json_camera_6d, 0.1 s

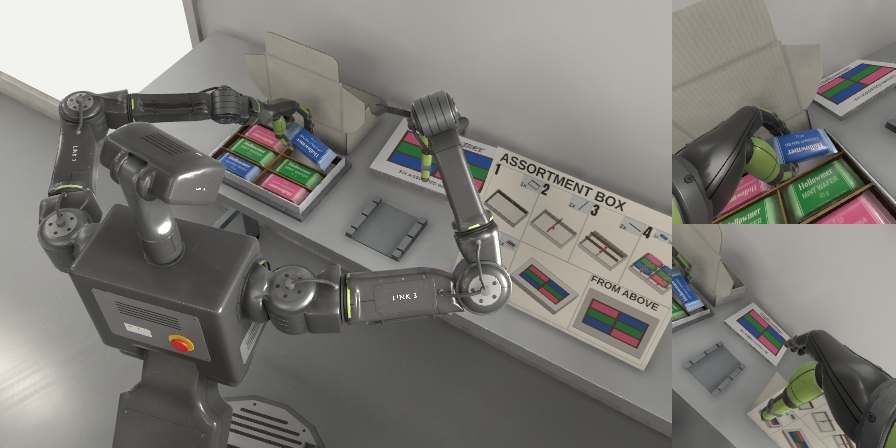R 185 -133 1452, 3 65 76, 32 -73 60, 96, tips 15 -12 123, 21 106 124, 4 106 125, -13 107 122, -28 104 102. L -85 -205 1796, 42 62 66, -61 73 -31, 43, tips 15 -17 124, 23 -75 125, 6 -76 125, -10 -42 56, -22 -42 51. Base. Camera 1329, -3 -64 -76
{"right": {"position": [0.185, -0.133, 1.452], "rotation": [-0.946, -0.227, 0.230, 0.321, -0.730, 0.604], "gripper": 0.096, "thumb": [0.015, -0.012, 0.123], "index": [0.021, 0.106, 0.124], "middle": [0.004, 0.106, 0.125], "ring": [-0.013, 0.107, 0.122], "little": [-0.028, 0.104, 0.102]}, "left": {"position": [-0.085, -0.205, 1.796], "rotation": [0.676, 0.271, -0.685, -0.607, 0.732, -0.309], "gripper": 0.043, "thumb": [0.015, -0.017, 0.124], "index": [0.023, -0.075, 0.125], "middle": [0.006, -0.076, 0.125], "ring": [-0.010, -0.042, 0.056], "little": [-0.022, -0.042, 0.051]}, "base": [0.000, 0.000, 0.000]}

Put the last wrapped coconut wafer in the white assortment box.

{"right": {"position": [0.185, -0.133, 1.452], "rotation": [-0.947, -0.226, 0.230, 0.321, -0.730, 0.604], "gripper": 0.096, "thumb": [0.015, -0.012, 0.123], "index": [0.021, 0.106, 0.124], "middle": [0.004, 0.106, 0.125], "ring": [-0.013, 0.107, 0.122], "little": [-0.028, 0.104, 0.102]}, "left": {"position": [-0.085, -0.199, 1.807], "rotation": [0.678, 0.248, -0.692, -0.592, 0.742, -0.313], "gripper": 0.028, "thumb": [0.017, -0.048, 0.116], "index": [0.022, -0.058, 0.121], "middle": [0.006, -0.061, 0.121], "ring": [-0.011, -0.042, 0.056], "little": [-0.022, -0.042, 0.051]}, "base": [0.000, 0.000, 0.001]}
